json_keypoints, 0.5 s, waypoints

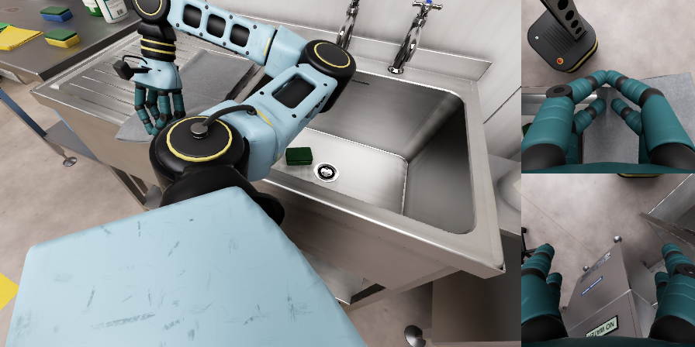R 418 -242 1033, 0 0 -100, 0 100 0, 112, tips 19 -66 131, 19 66 131, -19 66 131, -19 -66 131. L 2 500 961, -33 -33 -89, -71 71 0, 0, tips 19 3 132, 19 -7 132, -19 -9 131, -19 11 131. Camera 78 70 1301, 20 56 -80, 94 -34 0
{"right": {"points": [418.2, -242.2, 1153.2, 418.0, -308.2, 1033.3, 417.9, -176.5, 1033.1], "thumb": [18.6, -65.9, 131.1], "index": [18.6, 65.8, 131.2], "middle": [-18.6, 65.8, 131.2], "ring": [-18.6, -65.8, 131.2]}, "left": {"points": [41.4, 539.5, 1067.5, -5.2, 507.1, 961.3, 8.9, 493.0, 961.3], "thumb": [18.6, 3.3, 131.7], "index": [18.6, -7.2, 132.1], "middle": [-18.6, -9.4, 131.3], "ring": [-18.6, 11.1, 131.3]}}

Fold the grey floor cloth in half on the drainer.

{"right": {"points": [418.2, -242.2, 1153.1, 418.0, -308.2, 1033.1, 417.9, -176.5, 1033.1], "thumb": [18.6, -65.8, 131.2], "index": [18.6, 65.7, 131.2], "middle": [-18.6, 65.7, 131.2], "ring": [-18.6, -65.7, 131.2]}, "left": {"points": [52.5, 548.3, 1086.3, 2.7, 517.3, 981.2, 16.3, 502.5, 981.0], "thumb": [18.6, -11.7, 123.3], "index": [18.6, 15.3, 119.5], "middle": [-18.6, 11.1, 120.7], "ring": [-18.6, -9.9, 120.6]}}
